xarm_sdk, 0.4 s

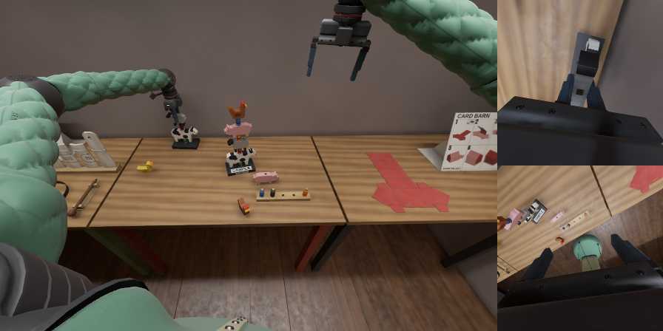R 762 -27 545, 0 0 -100, 0 -100 0, 110. L 900 667 197, 0 0 -100, 97 25 0, 24. Base. Camera 145 29 741, 68 21 -70, 30 -96 0
right.set_servo_cartesian([761.8, -27.5, 545.3, 179.8, 0.1, 0.0])
right.set_gripper_position(850)
left.set_servo_cartesian([900.5, 667.2, 197.3, -179.9, 0.0, 104.4])
left.set_gripper_position(183)
base.move(0.0, 0.0, 0.0)

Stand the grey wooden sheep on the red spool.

right.set_servo_cartesian([761.3, -27.5, 545.7, 179.9, 0.1, 0.0])
left.set_servo_cartesian([907.1, 669.1, 195.9, -179.9, 0.0, 104.4])
left.set_gripper_position(0)
base.move(0.1, 0.1, 0.0)
